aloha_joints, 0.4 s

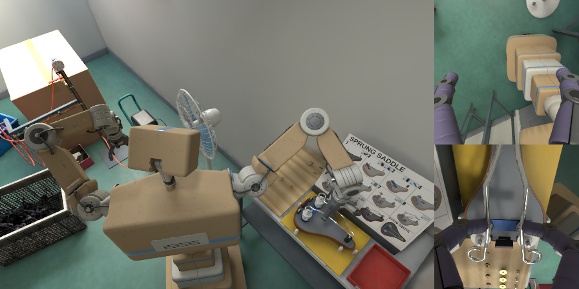R joints 148 45 62 119 56 22 -33, -43 -601 162, 1 0 -100, -54 84 -1, 40, tips 0 -30 131, 0 26 130. L joints 134 34 -105 116 -83 35 -100, 331 238 264, 0 0 -100, 0 -100 0, 126, tips 0 75 146, 0 -74 147. Torso joints 498. Base. Camera -448 -146 1203, 63 -3 -77, -13 -99 -7
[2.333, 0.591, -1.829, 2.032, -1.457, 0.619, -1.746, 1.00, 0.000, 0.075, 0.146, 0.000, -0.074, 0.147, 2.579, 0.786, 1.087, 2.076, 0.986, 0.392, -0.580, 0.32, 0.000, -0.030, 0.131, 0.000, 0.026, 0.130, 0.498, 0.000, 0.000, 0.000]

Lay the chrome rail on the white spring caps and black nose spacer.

[2.334, 0.592, -1.828, 2.035, -1.458, 0.619, -1.744, 1.00, 0.000, 0.075, 0.146, 0.000, -0.074, 0.147, 2.569, 0.800, 1.110, 2.082, 0.974, 0.363, -0.582, 0.20, 0.000, -0.015, 0.124, 0.000, 0.003, 0.119, 0.498, 0.000, 0.000, 0.000]
